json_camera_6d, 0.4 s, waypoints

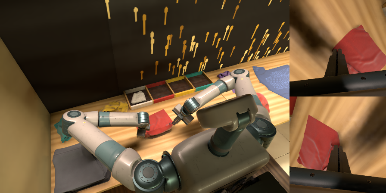R 203 180 1231, -24 50 83, 68 70 -23, 2. L -15 241 1187, -1 46 89, 16 -88 46, 2. Base. Camera 1097, -1 -68 -73
{"right": {"position": [0.203, 0.180, 1.231], "rotation": [0.694, -0.512, 0.506, 0.679, 0.698, -0.225], "gripper": 0.002}, "left": {"position": [-0.015, 0.241, 1.187], "rotation": [-0.987, -0.145, 0.062, 0.158, -0.876, 0.456], "gripper": 0.002}, "base": [0.000, 0.000, 0.000]}

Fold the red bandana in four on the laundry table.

{"right": {"position": [0.209, 0.210, 1.244], "rotation": [0.647, -0.595, 0.476, 0.741, 0.637, -0.210], "gripper": 0.000}, "left": {"position": [-0.012, 0.270, 1.195], "rotation": [-0.978, -0.188, 0.088, 0.208, -0.868, 0.451], "gripper": 0.005}, "base": [0.000, 0.000, 0.000]}
